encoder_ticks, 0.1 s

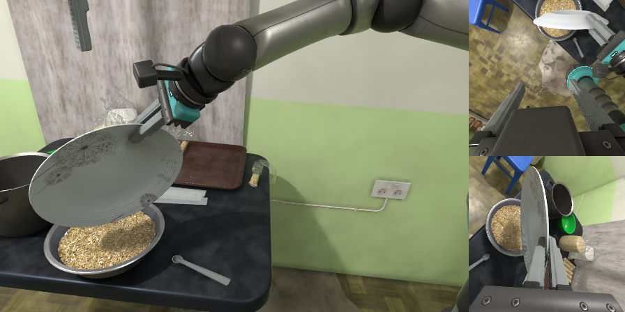R joints 104 -16 -112 69 63 -49 -160, 515 255 299, 67 34 -66, 74 -21 64, 5. L joints -26 131 31 71 125 -99 5, 396 390 470, 0 0 -100, 0 -100 0, 80. Torso joints 245. Camera 52 430 510, 67 -58 -47, -64 -77 5
3237,1861,770,2831,2761,1487,228,5,1748,3540,2406,2859,3471,917,2104,80,245

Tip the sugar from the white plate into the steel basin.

3234,1868,782,2829,2768,1477,256,0,1749,3540,2406,2861,3471,917,2105,80,245
